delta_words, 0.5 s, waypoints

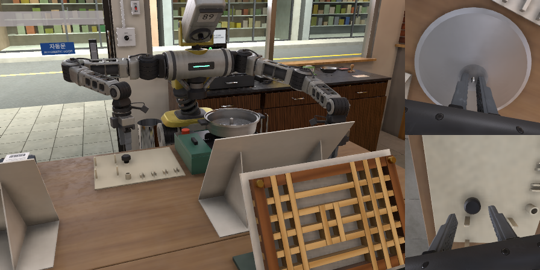R -298 488 1165, 0 100 0, 55 0 -84, 54. L 467 534 1102, 1 100 0, 88 -1 47, 15. Base. Camera 564, 0 36 93, 100 1 0

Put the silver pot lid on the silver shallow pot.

L right 1 away 2 close 15
